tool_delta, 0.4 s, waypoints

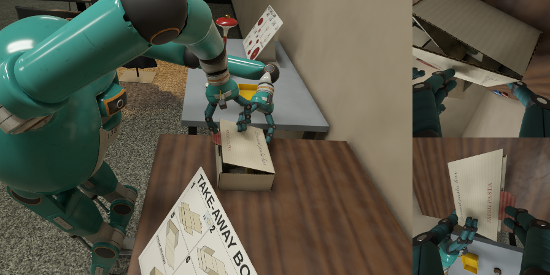R 95 463 647, 31 95 2, -95 31 -3, 83, tips 0 -51 146, 12 49 147, -12 49 147. L 190 539 700, -24 54 -80, 88 48 6, 91, tips 0 54 146, 12 -54 147, -12 -53 147. Base. Camera 637, 3 63 78, 100 -5 0

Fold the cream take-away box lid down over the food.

R500500500500500500502t500499500i500502500m500502500 L500500503500500500499t500500500i500502500m500500500 B500500500
